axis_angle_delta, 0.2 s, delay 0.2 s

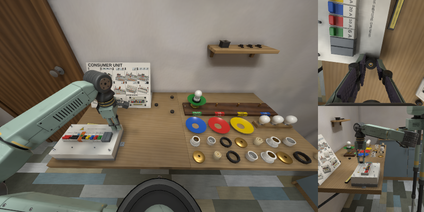R 577 216 85, 0 0 -100, 99 13 0, 24. Base. Head 0 42. Camera 240 0 517, 74 0 -67, 0 -100 0

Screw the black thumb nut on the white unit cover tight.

position: 0.0 -0.1 0.0; rotation: 0.07 0.32 -0.94 0.2; gripper: 3.5
base: 0.0 0.0 0.0
